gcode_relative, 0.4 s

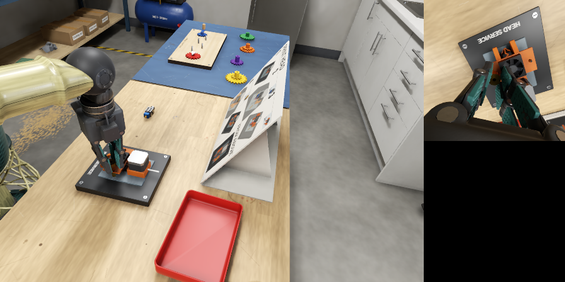R 644 92 85, 0 0 -100, 44 90 0, 17. Camera 1025 -255 573, -26 71 -65, 91 41 8

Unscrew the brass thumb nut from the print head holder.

G91 G1 X-0.4 Y-0.1 Z0.0 A-0.1 B0.0 C39.5 S0.0
